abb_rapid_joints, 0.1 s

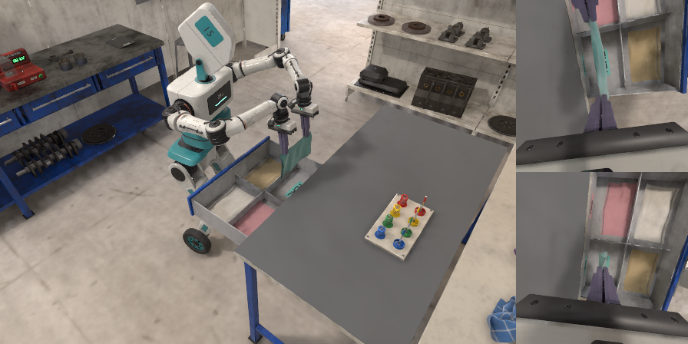R joints 101 18 -87 80 -89 96 -16, 533 -67 994, 15 -3 -99, -97 20 -15, 2. L joints 112 21 -105 75 106 -82 -50, 569 103 993, 15 -3 -99, -97 20 -15, 2. Torso joints 319. Base. Camera 1058 -1258 2052, -36 64 -67, 88 47 -2
T_ROB_R: MoveAbsJ [101.5,17.6,-87.0,80.4,-88.7,95.9,-15.6], vmax, fine, tool0;
T_ROB_R: g_MoveTo 1.9;
T_ROB_L: MoveAbsJ [111.7,20.7,-105.1,74.6,105.8,-82.2,-50.0], vmax, fine, tool0;
T_ROB_L: g_MoveTo 1.9;
Set_torso [318.5];
Set_base [0.0,0.0,0.0];

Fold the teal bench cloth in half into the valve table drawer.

T_ROB_R: MoveAbsJ [100.6,17.6,-88.5,77.5,-92.3,93.2,-18.7], vmax, fine, tool0;
T_ROB_R: g_MoveTo 0.7;
T_ROB_L: MoveAbsJ [109.5,18.3,-105.4,70.2,103.2,-78.9,-51.7], vmax, fine, tool0;
T_ROB_L: g_MoveTo 0.5;
